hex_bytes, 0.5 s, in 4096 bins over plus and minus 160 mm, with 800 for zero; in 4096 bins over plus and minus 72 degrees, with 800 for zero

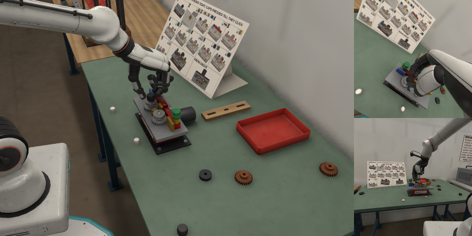R -86 619 885, -1 100 -1, 88 1 48, 28, tips 21 42 176, 34 91 178, 8 91 178, -14 58 93, -30 55 84. Base. Camera 755, 0 64 77, 100 0 0

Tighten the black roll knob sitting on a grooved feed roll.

7F48037F87FA7F35A8CBC800800800800800800800800800800800800800800800800800800
